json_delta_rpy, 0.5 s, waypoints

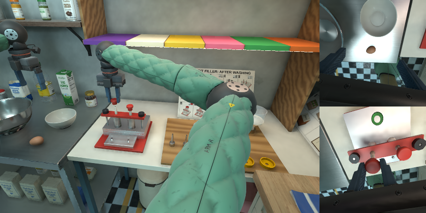R 781 126 203, 0 -1 -100, 19 -98 0, 30. L 674 459 270, 0 0 -100, 0 -100 0, 110. Base. Camera 202 -290 551, 83 28 -49, 32 -95 1

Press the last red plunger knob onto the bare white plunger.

{"right": {"position": {"x": 0.3, "y": 1.0, "z": -14.8}, "rotation": {"roll": 0.3, "pitch": -0.2, "yaw": -0.5}, "grip": 0.20}, "left": {"position": {"x": -0.1, "y": -0.8, "z": 0.4}, "rotation": {"roll": 0.1, "pitch": -0.1, "yaw": 0.0}}, "base": {"forward": 0.2, "left": -0.4, "turn_left": 0.0}}
